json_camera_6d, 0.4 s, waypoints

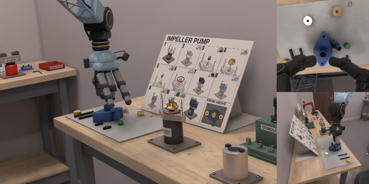R -113 25 1605, 8 97 24, 43 19 -88, 26, tips 0 -26 158, 30 125 157, 0 24 160, -30 125 157. Base. Camera 1334, -8 -97 -24
{"arm": {"position": [-0.113, 0.025, 1.605], "rotation": [0.899, -0.170, 0.403, 0.431, 0.186, -0.883], "gripper": 0.026, "thumb": [0.000, -0.026, 0.158], "index": [0.030, 0.125, 0.157], "middle": [0.000, 0.024, 0.160], "ring": [-0.030, 0.125, 0.157]}, "base": [0.000, 0.000, 0.000]}

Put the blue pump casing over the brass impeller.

{"arm": {"position": [-0.110, 0.044, 1.611], "rotation": [0.900, -0.170, 0.401, 0.429, 0.187, -0.884], "gripper": 0.027, "thumb": [0.000, -0.027, 0.158], "index": [0.030, 0.124, 0.157], "middle": [0.000, 0.024, 0.160], "ring": [-0.030, 0.124, 0.156]}, "base": [0.000, 0.000, 0.000]}
